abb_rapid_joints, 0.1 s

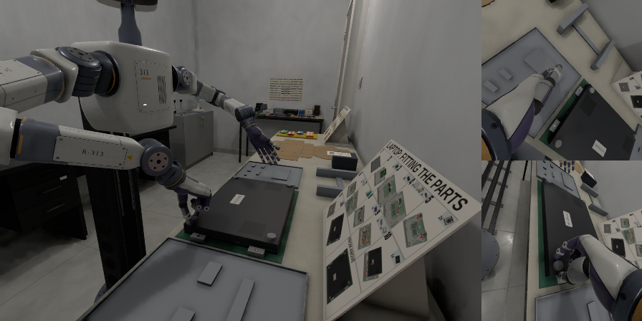R joints 56 71 -88 126 66 -36 -4, 383 -191 36, -1 1 -100, 49 87 0, 9, tips 2 29 124, 28 63 126, 6 44 67, -10 41 61, -21 41 54. L joints 6 78 -29 127 53 -43 129, 465 256 110, 30 -81 -50, -54 -58 61, 30, tips 56 -104 74, 27 -143 97, 4 -154 102, -18 -145 97, -40 -123 85. Torso joints 718. Base. Camera 688 -690 380, -31 90 -30, 94 33 3
T_ROB_R: MoveAbsJ [55.7,71.5,-87.7,126.3,65.7,-35.8,-3.5], vmax, fine, tool0;
T_ROB_R: g_MoveTo 9.0;
T_ROB_R: Set_thumb [2.2,29.4,124.4];
T_ROB_R: Set_index [28.4,63.2,126.0];
T_ROB_R: Set_middle [6.3,43.8,67.2];
T_ROB_R: Set_ring [-9.8,41.2,60.6];
T_ROB_R: Set_little [-21.3,40.5,54.3];
T_ROB_L: MoveAbsJ [6.2,77.6,-28.6,127.0,52.7,-42.7,128.8], vmax, fine, tool0;
T_ROB_L: g_MoveTo 29.5;
T_ROB_L: Set_thumb [55.9,-104.0,74.1];
T_ROB_L: Set_index [26.8,-143.4,97.1];
T_ROB_L: Set_middle [4.3,-153.7,101.7];
T_ROB_L: Set_ring [-17.7,-145.0,97.4];
T_ROB_L: Set_little [-39.7,-122.9,85.3];
Set_torso [717.9];
Set_base [0.0,0.0,0.0];

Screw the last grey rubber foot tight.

T_ROB_R: g_MoveTo 0.0;
T_ROB_R: Set_thumb [3.0,38.0,123.4];
T_ROB_R: Set_index [27.1,54.7,124.5];
T_ROB_R: Set_middle [6.4,43.9,67.3];
T_ROB_R: Set_ring [-9.9,41.3,60.7];
T_ROB_R: Set_little [-21.0,40.6,54.3];
T_ROB_L: Set_thumb [56.7,-104.0,73.8];
T_ROB_L: Set_index [26.9,-143.4,97.2];
T_ROB_L: Set_middle [4.3,-152.8,102.6];
T_ROB_L: Set_ring [-17.6,-144.7,97.7];
T_ROB_L: Set_little [-39.7,-122.5,85.3];
